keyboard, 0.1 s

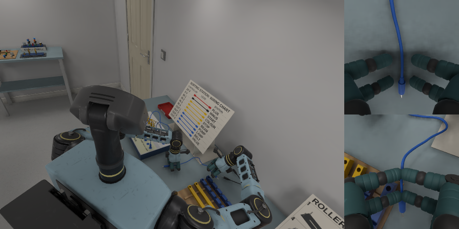R 277 805 627, -55 82 16, 55 21 81, 0, tips 19 -6 110, 19 6 109, -19 6 109, -19 -6 108. L 81 865 687, 0 100 0, 22 0 -97, 22, tips 19 19 109, 19 -19 109, -19 -19 109, -19 19 109. Base. Camera 862, 5 58 81, 100 -9 0

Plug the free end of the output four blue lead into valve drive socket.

L> f1 x10
